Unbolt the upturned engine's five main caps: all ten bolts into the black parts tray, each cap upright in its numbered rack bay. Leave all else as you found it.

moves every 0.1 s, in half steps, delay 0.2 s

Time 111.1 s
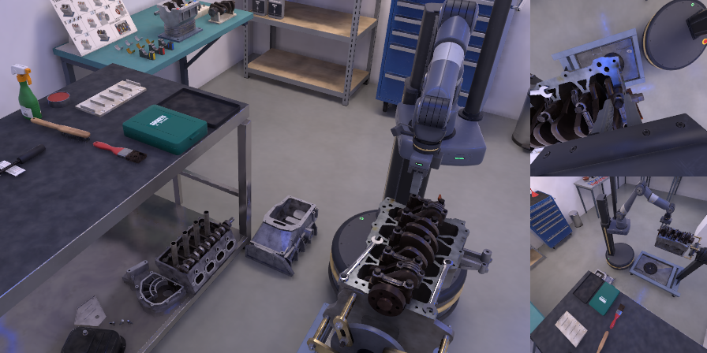C536 R603711522500600500561500579022e631620595

R500500500500606500500
R500500502500608500500
R500498502500608500500
R500498502500608500500
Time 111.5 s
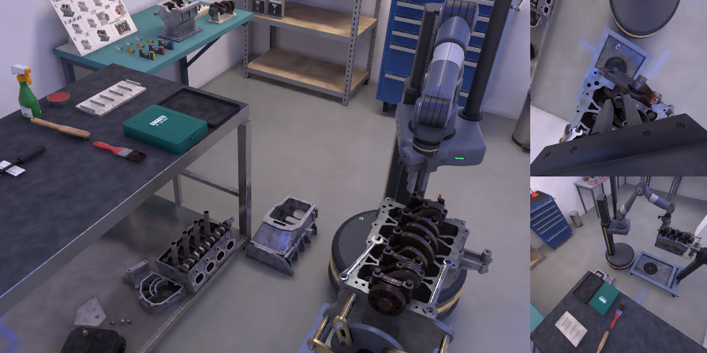C536 R603711521500600500600500501022e631621594

R502498502500608500500
R502498502500608500500
R500498502500608500500
R500498502498608500500
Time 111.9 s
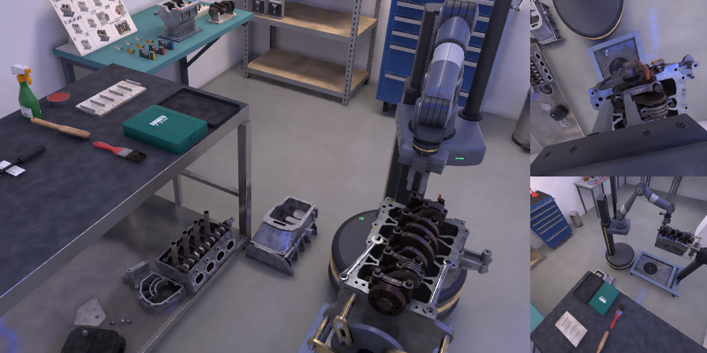C536 R603711521500600500577500436022e631621594

R500498502498606500500
R500498502500608500500
R500500502500608500500
R500500502500606500500
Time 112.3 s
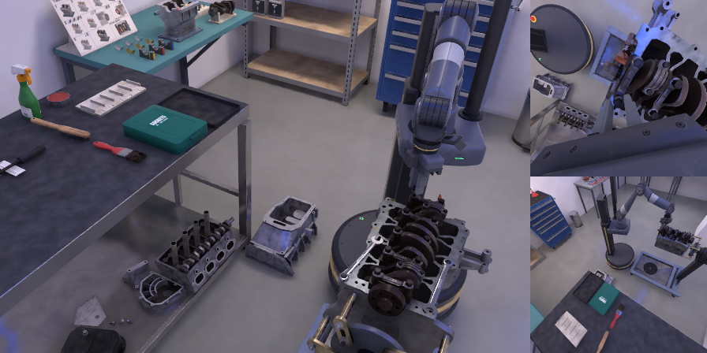C536 R603711521500600500507500400022e631621594

R500498502500610500500
R500498502500608500500
R500498502500602500500
R500498502500562500500
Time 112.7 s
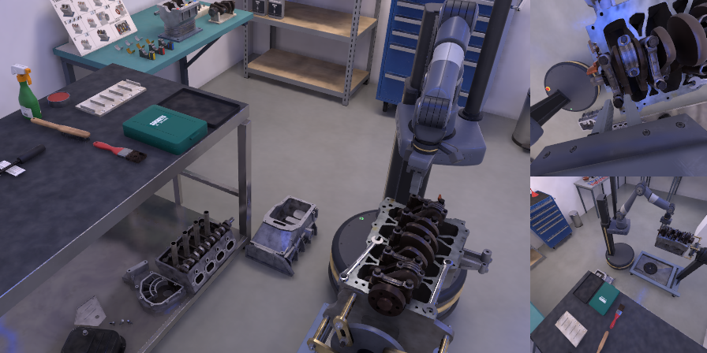C536 R603711521500600500426500433022e631621594

R500498502500522500500
hold
R500498502500500500478
hold
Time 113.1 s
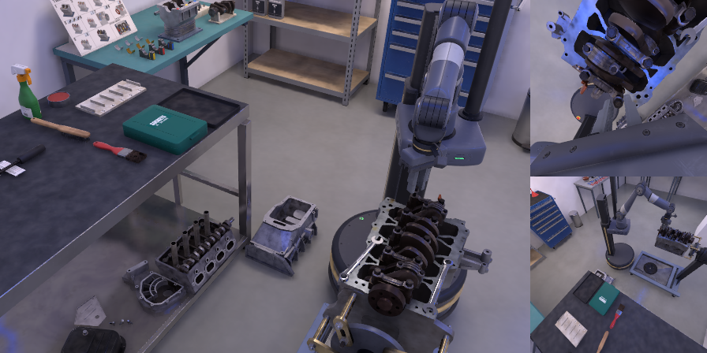C536 R602711521500600500410500456022e631621594

hold
hold
hold
hold
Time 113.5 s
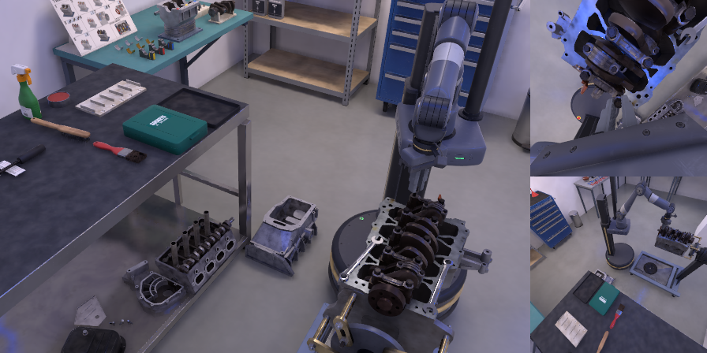C536 R603711521500600500410501456013e631621594

R500500502498456500500
R500498502498410500500
R500498502500394500500
R500498502500394500500
R500498502500392500500
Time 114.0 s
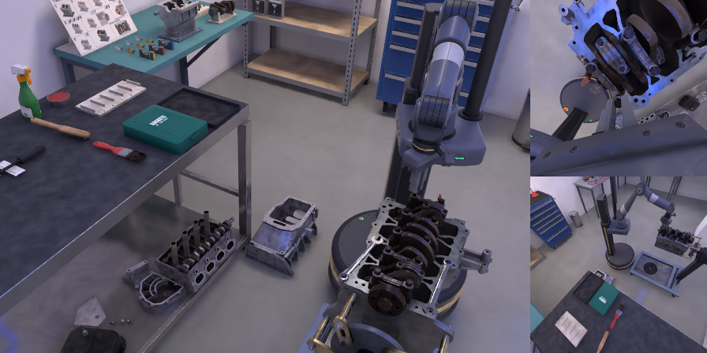C536 R603711521500600500436500423013e631620595

R498498502500392500500
R498498502500392500500
R500496502498392500500
R500496502498394500500
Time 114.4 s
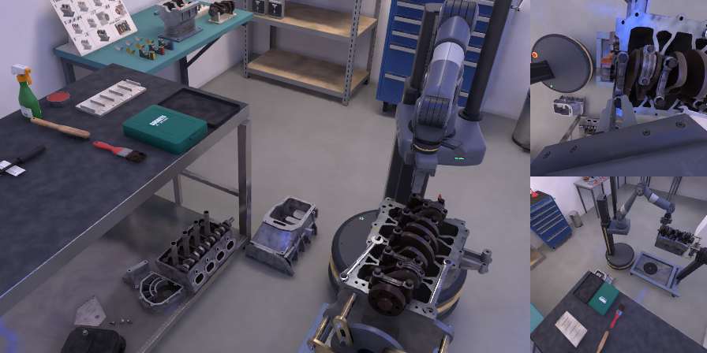C536 R603711521500600500511500401013e631621594

R500496502500394500500
R500496502500392500500
R500498502500392500500
R500498502500392500500
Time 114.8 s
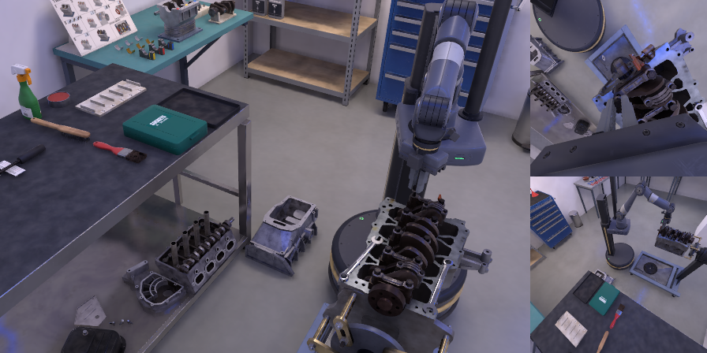C536 R603710521500600500585500447013e631620595

R500498502500392500500
R500496502500392500500
R500496502500394500500
R502498502498392500500
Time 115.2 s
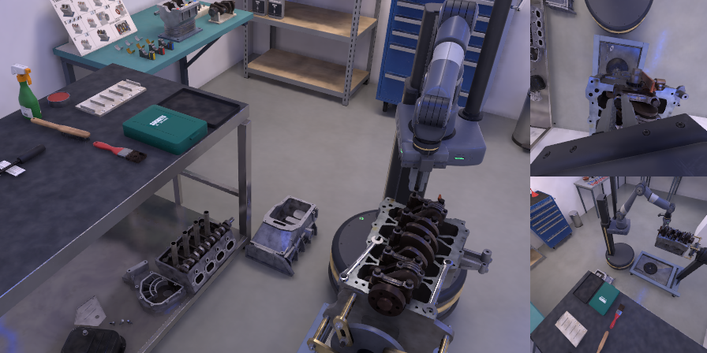C536 R603710521500600500597499525013e631620595

R502498502498394500500
R500496502500394500500
R500496502500392500500
R500498502500392500500
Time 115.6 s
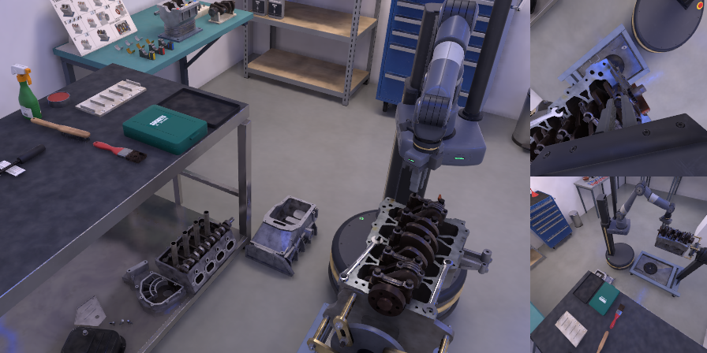C536 R603710521500600500550500587013e631620595

R500498502498394500500
R500498500498394500500
R500496502500392500500
R500496502500392500500
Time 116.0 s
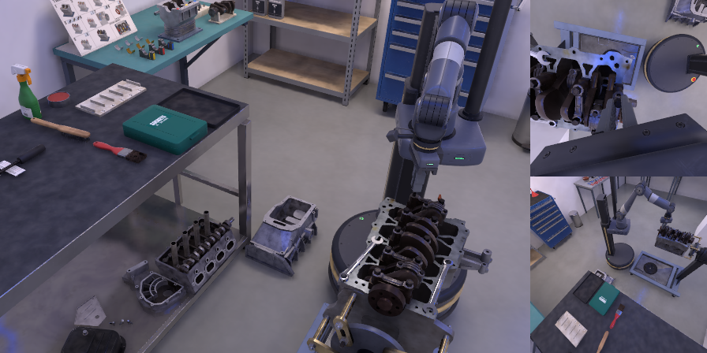C536 R603710521501600500480500598013e631620595

R500498502498398500500
R500498502498438500500
R500498502500478500500
hold
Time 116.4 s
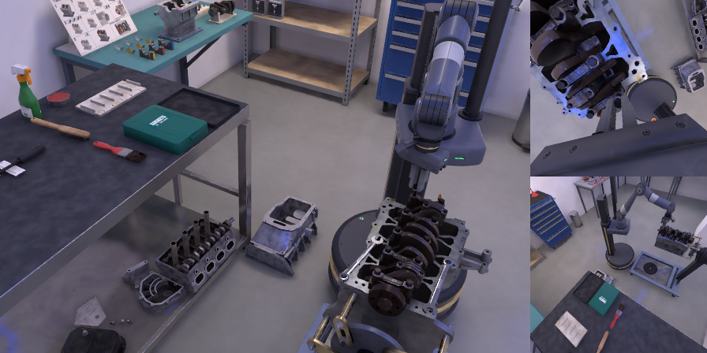C536 R603709521500600500419500559013e631620595

hold
hold
R500488502
R500476502
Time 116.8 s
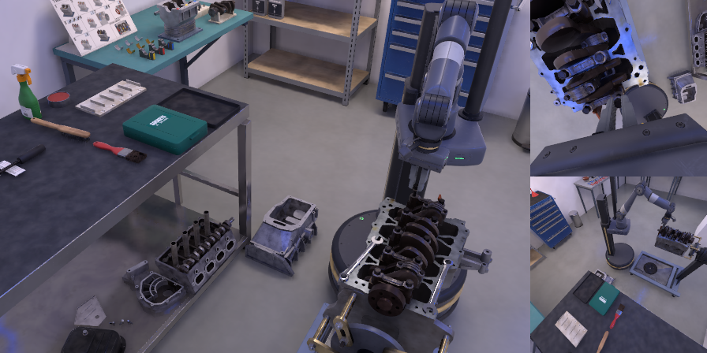C536 R603709521500600500417500556013e631620595

R500462502
R500454502
R500446502
R500444502
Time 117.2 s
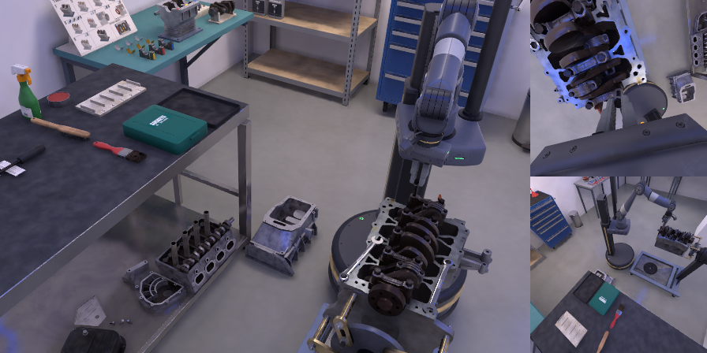C536 R602702521500600500417500556013e632619597

R500440502
R500444502
R500464502
hold
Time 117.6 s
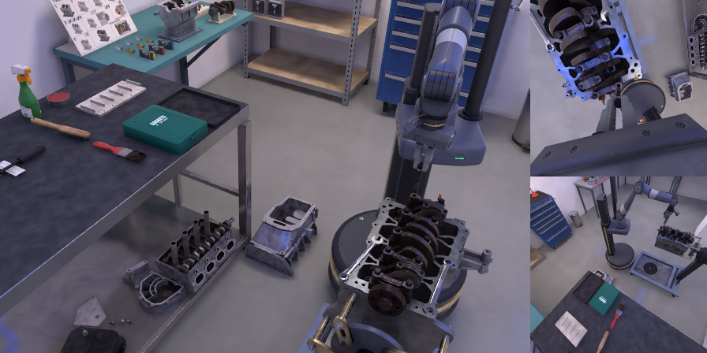C536 R602690521500600500417500556013e633617599

hold
hold
hold
R476490501498502502500
R445484501496506501500
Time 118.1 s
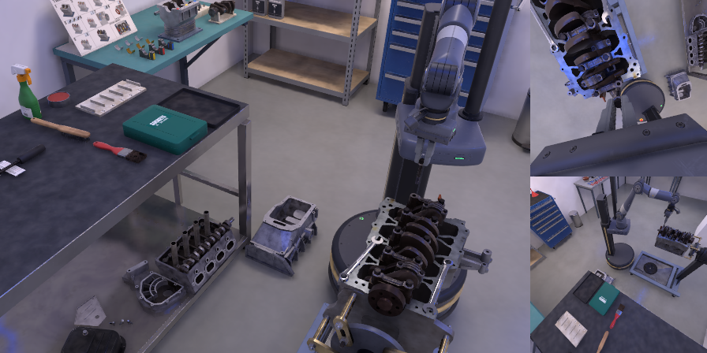C536 R602689521500600500417500556013e633617599

R413488505494514503500
R390498510491520507500
R377504514489522509500
R378508520487522508500
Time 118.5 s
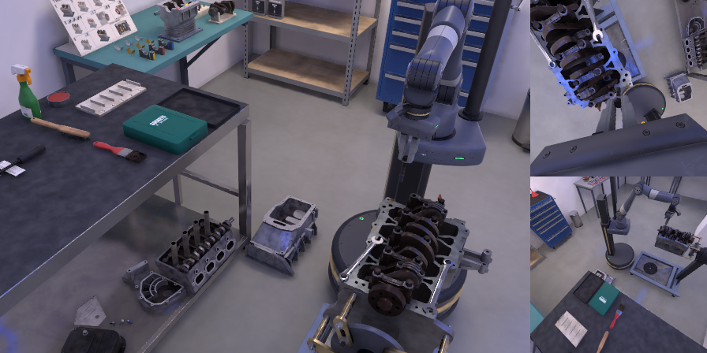C536 R585687522498600496423501564013e626619599

R381514527489522509500
R379518532489522509500
R382518539491522509500
R383516545490522511500
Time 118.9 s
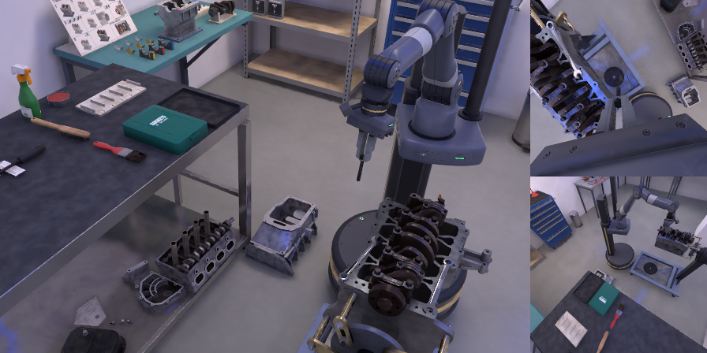C536 R559690527491599488434503575013e616623600

R386516551490522511500
R388518556490522511500
R387518560490522511500
R391520564492522511500
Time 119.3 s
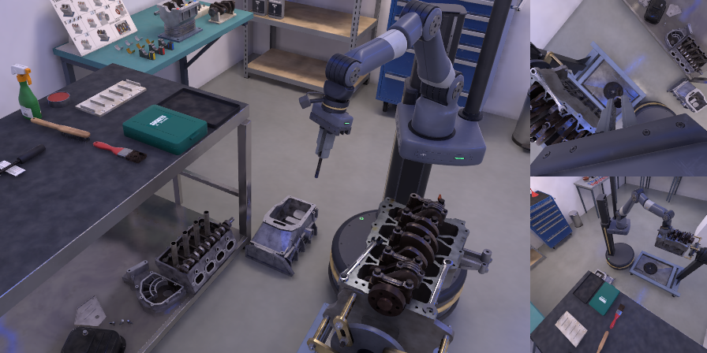C536 R534694537482597484447504585013e606626603

R398516571492520511500
R399514577492520511500
R403512580494520513500
R406516582494522513500
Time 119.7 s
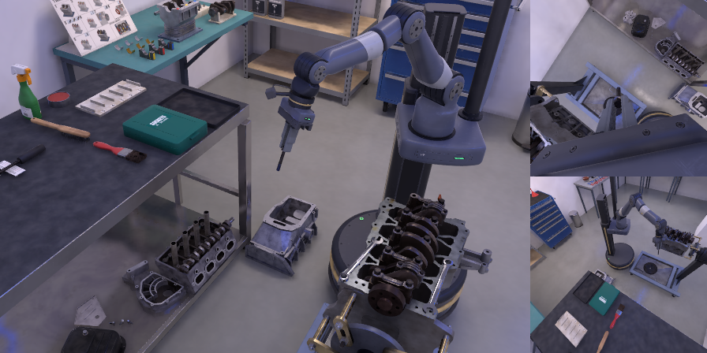C536 R510698552472594482461506592013e597630609

R410516585494522511500
R414518587494520511500
R419518592494520511500
R427516595496520512500
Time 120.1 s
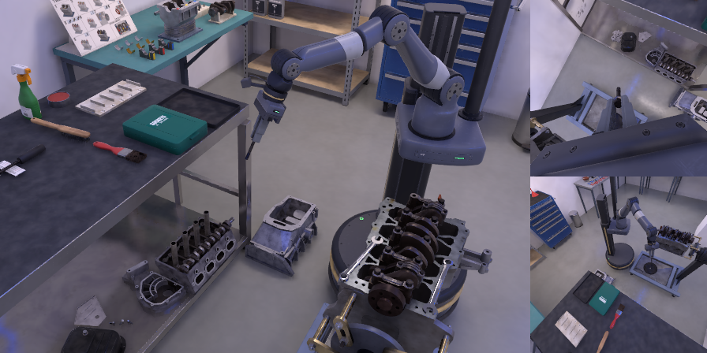C536 R490702570461591483475507597013e588634615

R430514600496520514500
R434516602496520514500
R437518607496520512500
R441518607496518512500
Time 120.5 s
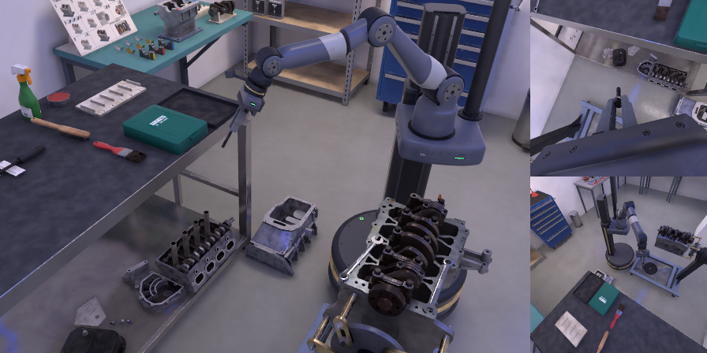C536 R474706592451586487489509599013e582638624

R447520612498518512500
R452518615498520512500
R454516615498520512500
R456516619498518512500
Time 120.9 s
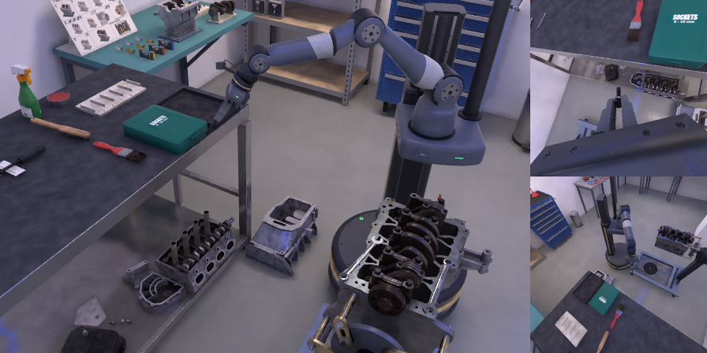C536 R460711619442581493504511599013e576642633

R462516616498518512500
R469516615500518512500
R476516622500518512500
R481518625500518512500
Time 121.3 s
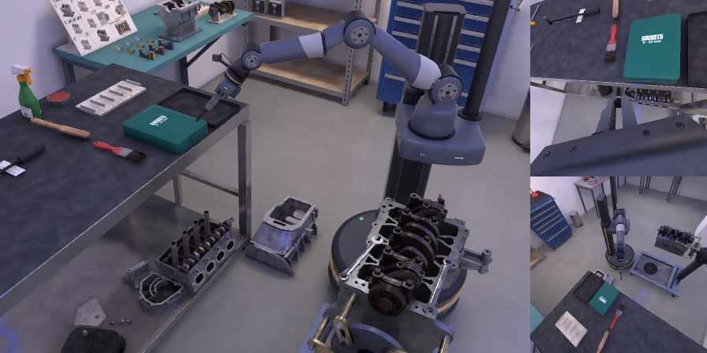C536 R453715641436577500515513598013e572648643

R485518627500518512500
R488518623500518512500
R492522622500518512500
R496524623502518512500
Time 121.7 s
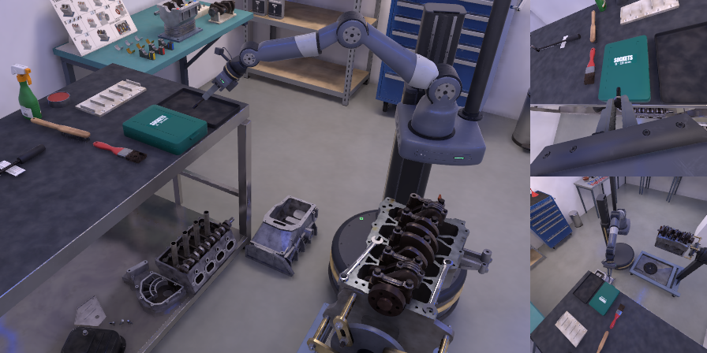C536 R449719668430571508527515595013e570652654

R502528623502518512500
R508528622503518510500
R512532621503516510500
R514538619503516510500
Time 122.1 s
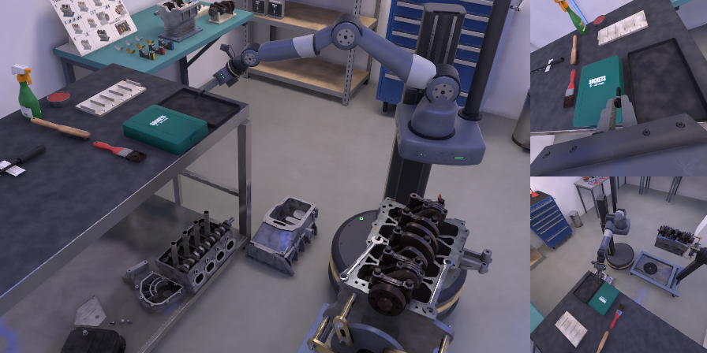C536 R448726695426565519538516591013e569658665

R517546613503516510500
R518552607503516510500
R514552580503512506500
R508544547501506504500
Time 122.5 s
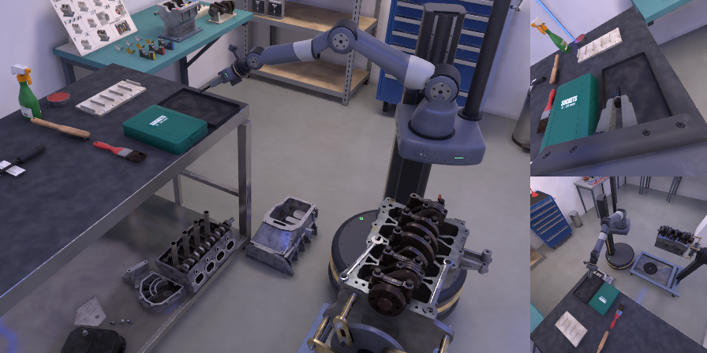C536 R451736720425559528547518586013e569668675

R504524519
hold
hold
hold
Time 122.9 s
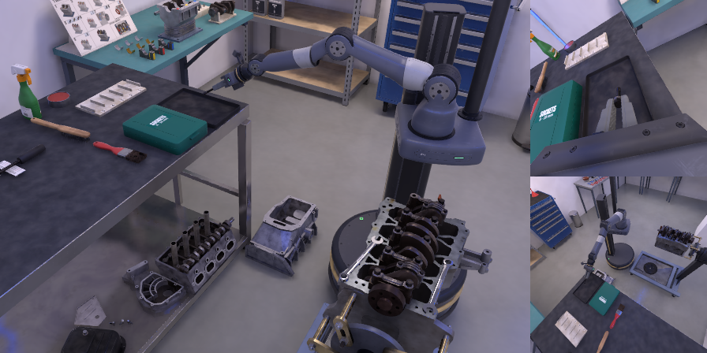C536 R452742727424558531549519585013e568674679

R502498498
hold
R502508498
R501530496
R501544496
R500540498
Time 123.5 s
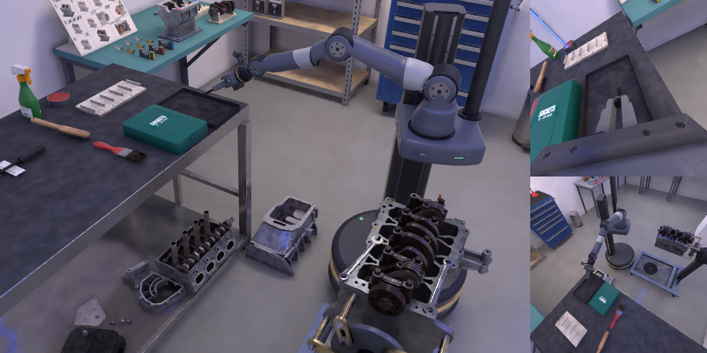C536 R452745726424558531549519585013e568676679

R502530500
R502520500
R502510500
hold
